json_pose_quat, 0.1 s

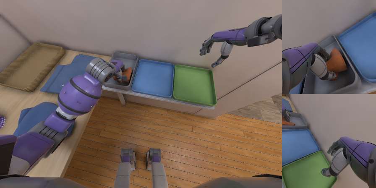R 464 -279 1003, 0 0 -100, 94 34 0, 55, tips 15 12 124, 21 82 125, 4 82 125, -13 83 122. L 500 111 842, 10 -2 -99, -99 13 -11, 50, tips 16 -17 125, 21 -82 126, 4 -82 126, -13 -81 122. Base. Head 0 63. Camera 146 0 1303, 45 0 -89, 0 -100 0
{"right": {"position": [0.464, -0.279, 1.003], "rotation": [0.000, -0.575, -0.818, 0.000], "gripper": 0.055, "thumb": [0.015, 0.012, 0.124], "index": [0.021, 0.082, 0.125], "middle": [0.004, 0.082, 0.125], "ring": [-0.013, 0.083, 0.122]}, "left": {"position": [0.500, 0.111, 0.842], "rotation": [0.034, -0.659, 0.750, -0.041], "gripper": 0.050, "thumb": [0.016, -0.017, 0.125], "index": [0.021, -0.082, 0.126], "middle": [0.004, -0.082, 0.126], "ring": [-0.013, -0.081, 0.122]}, "base": [0.000, 0.000, 0.000], "head": [-0.001, 1.100]}

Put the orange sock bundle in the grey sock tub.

{"right": {"middle": [0.004, 0.083, 0.125]}, "left": {"position": [0.495, 0.111, 0.843], "rotation": [0.033, -0.659, 0.750, -0.041], "gripper": 0.078, "thumb": [0.015, -0.002, 0.124], "index": [0.021, -0.095, 0.125], "middle": [0.004, -0.094, 0.125], "ring": [-0.013, -0.090, 0.121]}}
